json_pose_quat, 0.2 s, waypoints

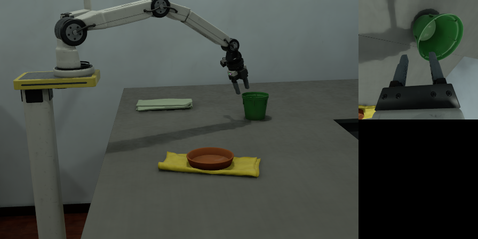R 723 285 134, 28 16 -95, 82 47 32, 38. Camera 396 -1712 571, 3 96 -27, 100 -4 -3
{"arm": {"position": [0.723, 0.285, 0.134], "rotation": [0.081, 0.494, 0.854, 0.141], "gripper": 0.038}}

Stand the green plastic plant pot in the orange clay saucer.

{"arm": {"position": [0.729, 0.287, 0.122], "rotation": [0.080, 0.494, 0.854, 0.139]}}
